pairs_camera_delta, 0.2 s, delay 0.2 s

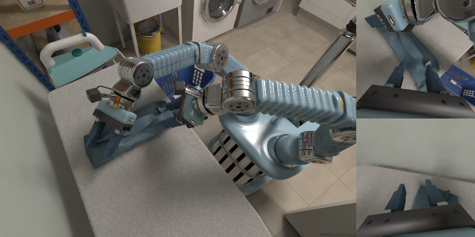R -209 78 504, -44 89 5, -85 -44 28, 50. L -30 -10 551, -71 21 67, 22 -84 49, 50. Camera 1424, -2 -51 -86

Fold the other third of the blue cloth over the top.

R: position x=+0 y=+18 z=+28 rotation rx=+1.7 ry=+0.0 rz=-0.9 grip=-4 | L: position x=-16 y=+21 z=+26 rotation rx=+0.4 ry=-0.9 rz=-2.0 grip=+5
